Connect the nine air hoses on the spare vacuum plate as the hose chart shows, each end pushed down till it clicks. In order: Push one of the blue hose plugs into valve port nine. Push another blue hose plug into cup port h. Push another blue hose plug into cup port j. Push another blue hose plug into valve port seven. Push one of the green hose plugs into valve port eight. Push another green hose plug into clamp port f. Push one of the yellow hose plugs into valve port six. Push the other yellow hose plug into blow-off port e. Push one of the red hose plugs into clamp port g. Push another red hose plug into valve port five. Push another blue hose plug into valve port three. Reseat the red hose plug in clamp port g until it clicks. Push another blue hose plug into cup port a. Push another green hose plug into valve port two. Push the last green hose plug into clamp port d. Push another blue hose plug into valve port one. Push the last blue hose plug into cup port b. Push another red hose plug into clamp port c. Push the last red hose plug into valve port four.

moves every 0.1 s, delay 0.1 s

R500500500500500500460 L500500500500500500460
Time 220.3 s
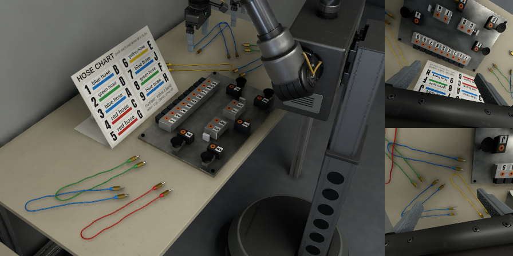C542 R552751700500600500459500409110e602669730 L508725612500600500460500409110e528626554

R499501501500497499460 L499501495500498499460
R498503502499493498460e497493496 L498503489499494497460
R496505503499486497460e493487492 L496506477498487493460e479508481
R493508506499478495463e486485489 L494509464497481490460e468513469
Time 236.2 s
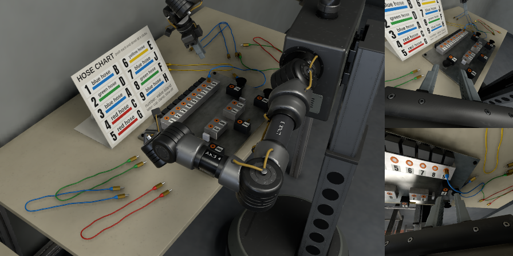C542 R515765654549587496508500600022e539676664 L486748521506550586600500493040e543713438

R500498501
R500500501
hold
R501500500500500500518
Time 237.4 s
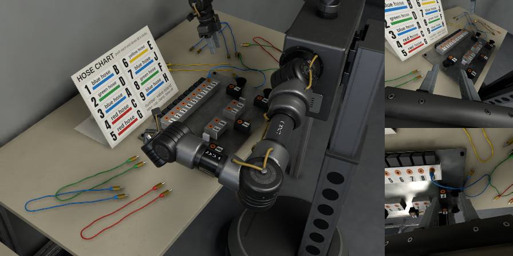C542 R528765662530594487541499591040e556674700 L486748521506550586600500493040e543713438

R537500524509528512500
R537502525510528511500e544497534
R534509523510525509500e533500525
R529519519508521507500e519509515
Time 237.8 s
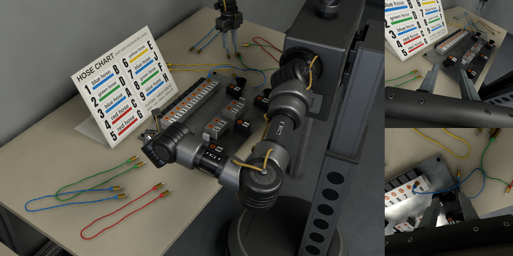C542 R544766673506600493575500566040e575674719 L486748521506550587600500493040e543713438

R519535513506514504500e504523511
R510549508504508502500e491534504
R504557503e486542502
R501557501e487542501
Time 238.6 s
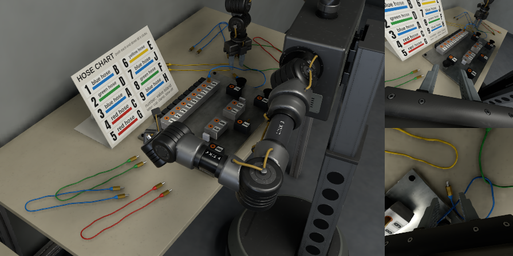C542 R551797677500600500586500551040e575696724 L486748521506550586600500493040e543713438

hold
hold
hold
hold
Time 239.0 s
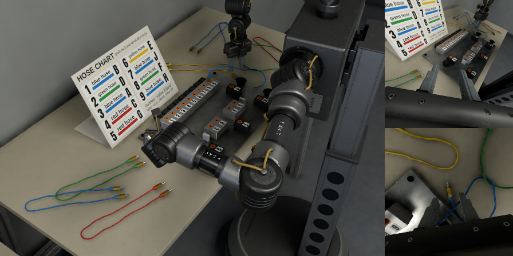C542 R551798677500600500586500551040e574697724 L486748521506550586600500493040e543713438

hold
R500503500500501500488
R500507500
R501513500500502500500
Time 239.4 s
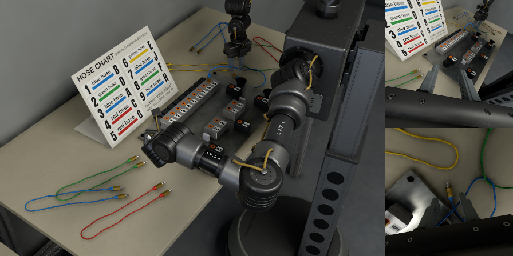C542 R551798677500600500586500551040e574697724 L486748521506550586600500493040e543713438

R501515500500502500500
R502514500500502500500
R501511500
hold
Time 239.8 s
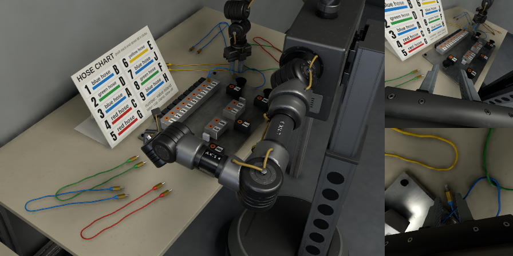C542 R551803677500600500587500549028e574702723 L486748521506550586600500493040e543713438

hold
hold
hold
R500502501
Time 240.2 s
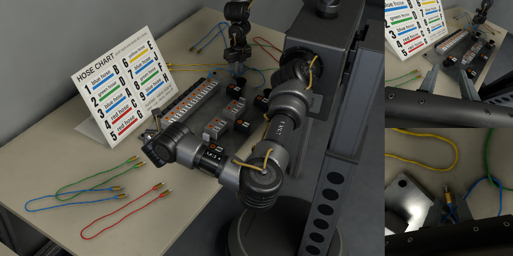C542 R551805677500600500587500549028e574703723 L486748521506550586600500493040e543713438

R500505501
R501506500
R501506500
R500506500
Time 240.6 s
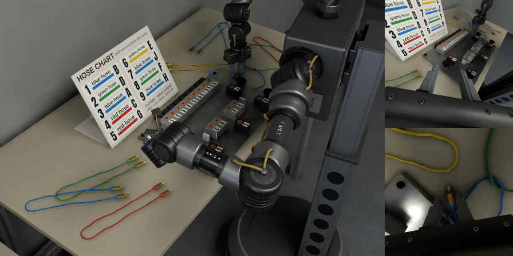C542 R551806678500600500587500549028e574704723 L486748521506550586600500493040e543713438

R500506500
R500506500
R500506500
hold
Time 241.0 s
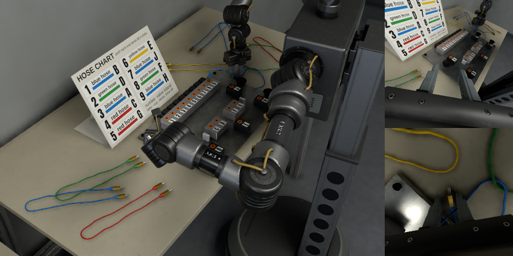C542 R551809678500600500587500549028e574706723 L486748521506550586600500493040e543713438

R500500500
hold
hold
hold
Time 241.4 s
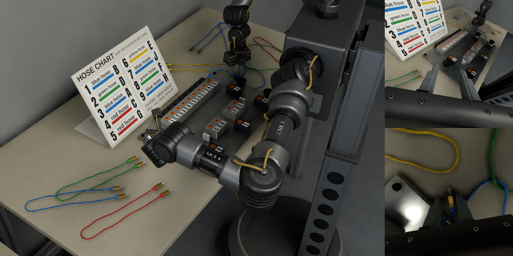C542 R551809678500600500587500549028e574706723 L486748521506550586600500493040e543713438

hold
hold
R500500500500501500472
hold
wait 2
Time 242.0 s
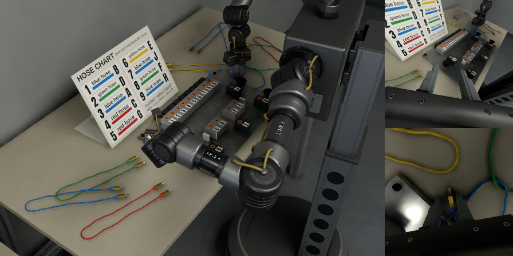C542 R551809678500600500588500548023e574706723 L486748521506550586600500493040e543713438

hold
hold
hold
hold
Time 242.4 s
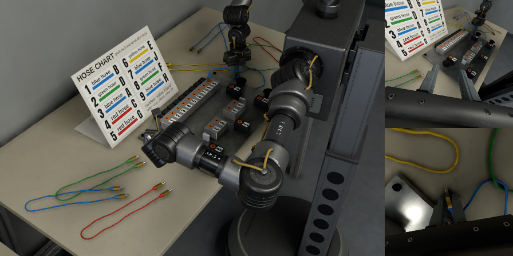C542 R551809678500600500588500548013e574706723 L486748521506550586600500493040e543713438

hold
R499494502499498500500
R496489504499496500500
R488486512500489501500
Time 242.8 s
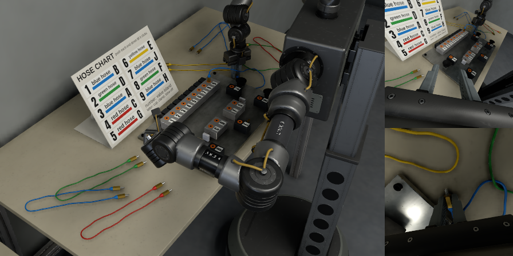C542 R551808678500600500587500549013e574706723 L486748521506550586600500493040e543713438

R480487520500482500500
R471491529500474500500
R465496534500470500500
R462499536500467500500e495490497
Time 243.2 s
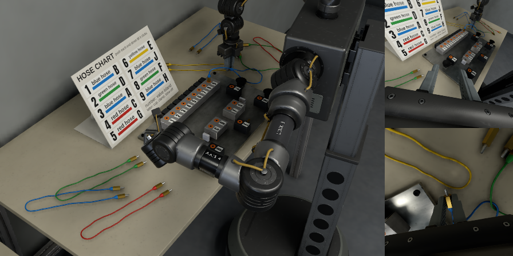C542 R542803686500600499571500571013e576701725 L486748521506550586600500493040e543713438

R461500537500466501500
R462499537501466501500
R463500536501467501500
R467504532501471501500e487508490
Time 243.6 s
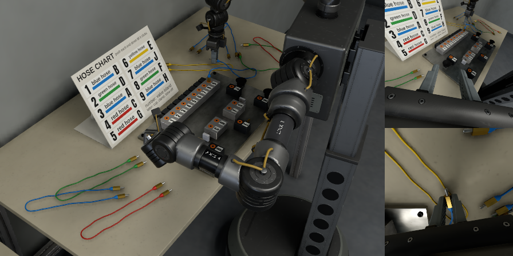C542 R529803699500600499537501593013e573698723 L486748521506550586600500493040e543713438

R473510526500476500500
R484514517500484500500
R491513509500491500510
R498509503501496500505
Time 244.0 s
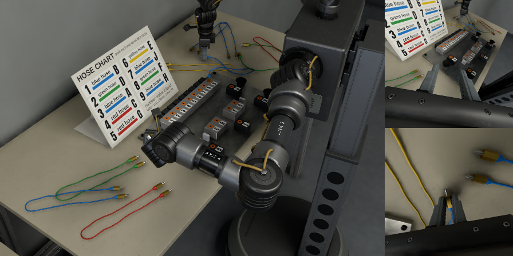C542 R518807710501600499504501600013e568702719 L486748521506550586600500493040e543714438

hold
hold
R500500500500501501500
R500500501500501505500
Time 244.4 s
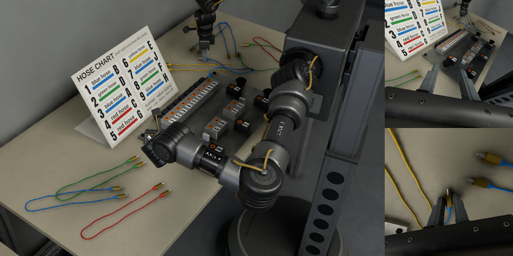C542 R517809710501600500502500600019e567703718 L486748521506550586600500493040e543714438

R500499501500500511500
R500498500500499520500
R500496500500500527500
R500496500500500531500
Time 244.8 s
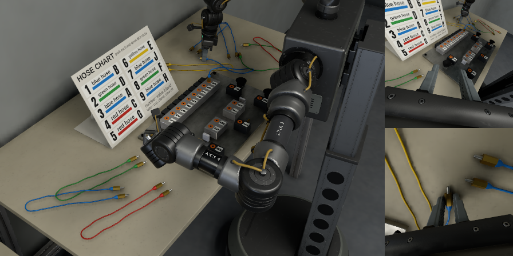C542 R517809710482598500502500600019e575703724 L485748521506550587600500493040e543714438

R499496500500500533500
R499498499500500533500
R499497499500500533500
R500498500500500533500
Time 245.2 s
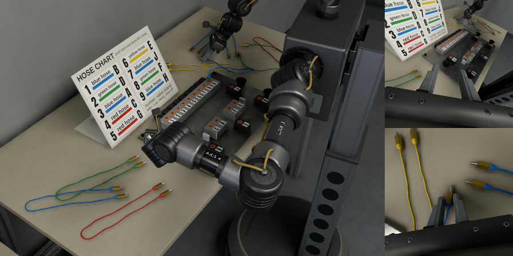C542 R516807710443582500501500600018e598711735 L486748521506550586600500493040e543714438

R501498501500500531500e538537502
R501498502500500525500
R500498502501500519500
R500500501501500511500
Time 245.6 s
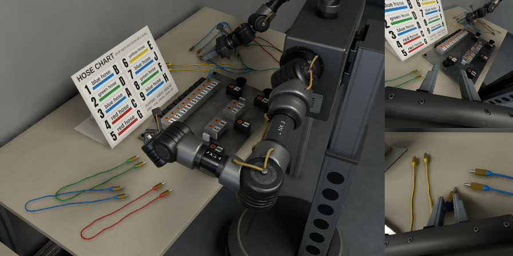C542 R516806710417556501501501600018e613723737 L486748521506550586600500493040e543713438

hold
R500500499
hold
hold
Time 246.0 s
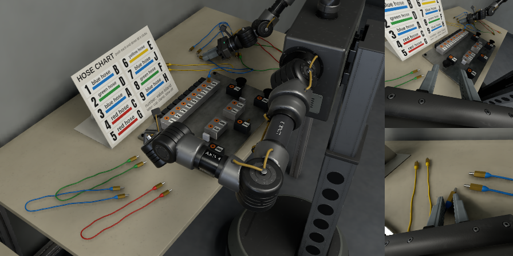C542 R516806710414550501501500600018e615727736 L486748521506550586600500493040e543713438

R498501502
R496502503
R495502505
R495502504
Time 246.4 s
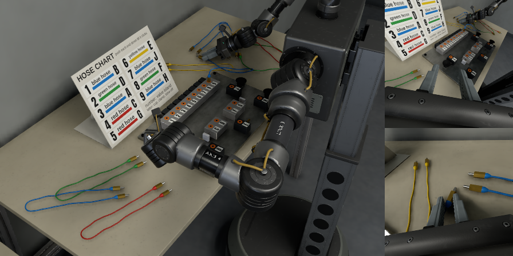C542 R515807711414550501501500600019e614728736 L486748521506550586600500493040e543713438

R497501503
R498501501
hold
R499501500500500500482
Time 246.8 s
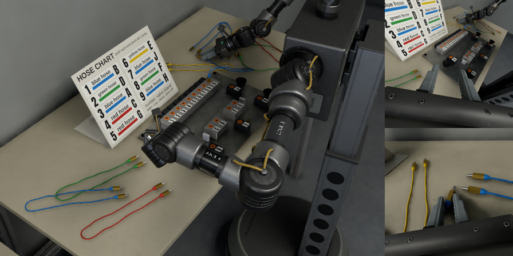C542 R514807712414550501501500600019e613728736 L486748521506550586600500493040e543713438

hold
R500501500
hold
hold
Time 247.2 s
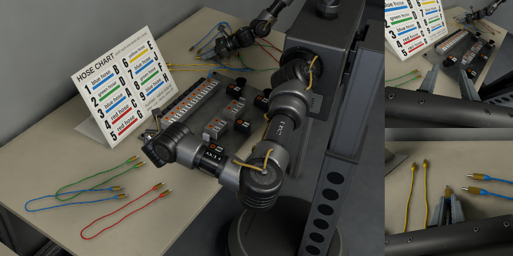C542 R514807712413550501501500600011e613728736 L486748521506550586600500493040e543713438

hold
R500492500
R500482499
R499465497500501498500
R500453494500500495500e508465508
R498443489500500491500e504454508
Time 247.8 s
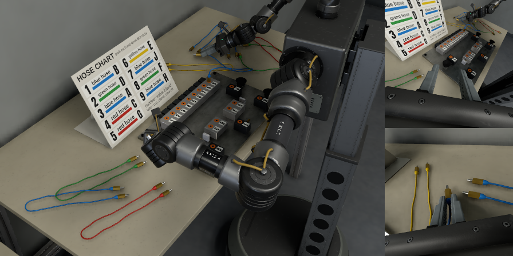C542 R514800712414551501502500600011e615724737 L486748521506550586600500493040e543713438

R498441485499500488500e496449505
R498444477499500483500e480445501
R499451470499500478500
R502459460500501473500
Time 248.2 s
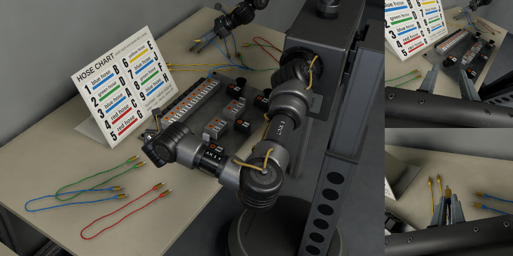C542 R514778706422563500502501600011e614705739 L486748521506550586600500493040e543713438

R506469453500502469500
R513478445501503467500e420433455
R521486441501503467500e426443448
R529491438500502469500e437456446
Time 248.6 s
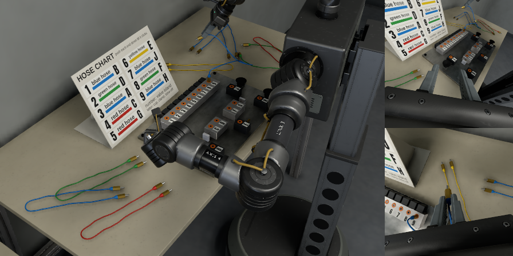C542 R516765688451587500503501600011e589681729 L486748521506550586600500493040e543713438

R534495438499502471500e447470449
R539497440499501473500e456480453
R544498441498501474500e462487456
R548500443498501475500e468493461
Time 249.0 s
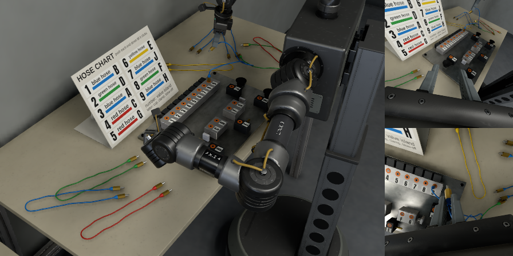C542 R528763665487599501506500600011e568667710 L486748521506550586600500493040e543713438

R551502446498501477500e471500465
R554506449498501478500e472508468
R555511454498501478500e472517472
R554519459498501479500e472528475
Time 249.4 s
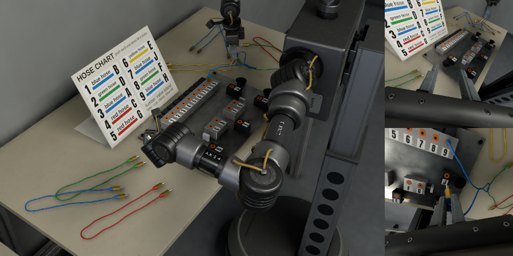C542 R547763643517599499507500600011e556666695 L486748521506550586600500493040e543713438

R551526463498501481500e472538477
R542534472498501485500e476544481
R531537480498500489500
R517533489499500493500
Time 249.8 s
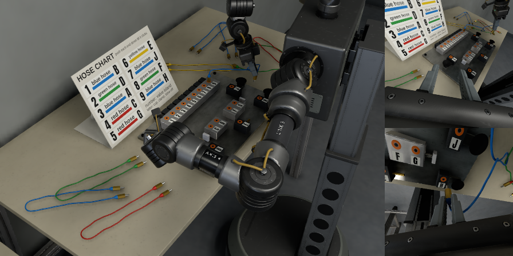C542 R567773629541591497508499600011e546679686 L486748521506550586600500493040e543713438

R508525496
R502514499
hold
hold
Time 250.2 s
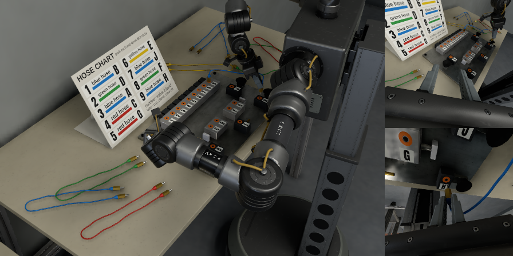C542 R571783627546589496508500600011e542690683 L486748521506550586600500493040e543713438

hold
hold
R500502501
R500504501
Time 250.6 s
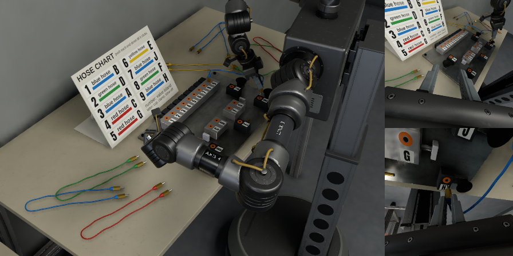C542 R571783627546589496508500600011e542690683 L486748521506550586600500493040e543713438

R500506500
R500506500
R500506500
R500506500
